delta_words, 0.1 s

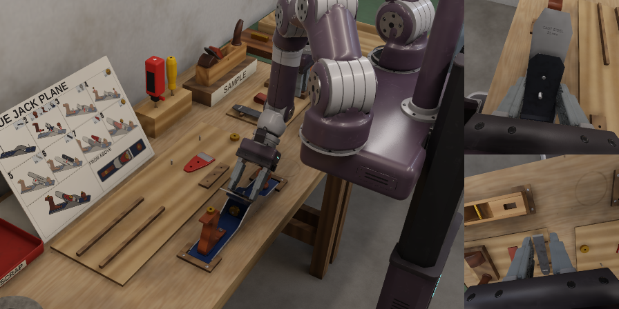R 231 820 1442, 0 100 0, -51 0 -86, 28. L 74 919 1102, -36 71 -61, -86 -1 51, 51. Base. Camera 1836, 3 59 81, 100 -5 0

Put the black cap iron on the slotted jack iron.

R left 1 tipaway 0 L left 2 down 4 near 4 tipaway 0 close 10 B500500500
